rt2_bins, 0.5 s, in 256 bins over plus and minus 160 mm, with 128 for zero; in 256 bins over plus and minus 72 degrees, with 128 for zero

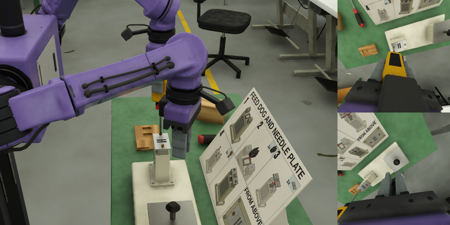R 481 -351 320, 0 0 -100, -37 -93 0, 15. L 441 -83 336, 1 0 -100, -35 -94 0, 46. Base. Camera 424 -1017 812, 4 85 -52, 100 -3 2

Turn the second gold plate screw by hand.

0 128 128 128 128 128 128 214 128 128 130 128 128 128 156 128 128 128
